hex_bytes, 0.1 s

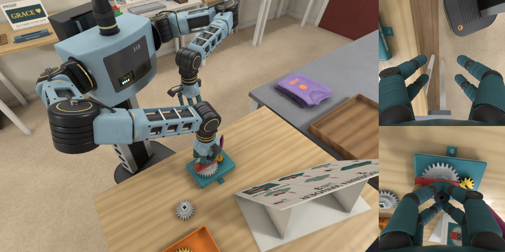R 45 613 383, 6 100 4, 77 -7 64, 0, tips 19 -4 131, 19 4 131, -19 4 130, -19 -3 130. L -13 576 606, 0 100 0, -53 0 85, 46, tips 19 31 131, 19 -31 131, -19 -31 131, -19 31 131. Base. Camera 1531, -2 75 66, 100 3 0

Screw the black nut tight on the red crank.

7FE8037F37EF7F2561FFF7FF7B280A8008638128008568118007AA81480080080080080080095F800800800800800800800800800800800800800800800
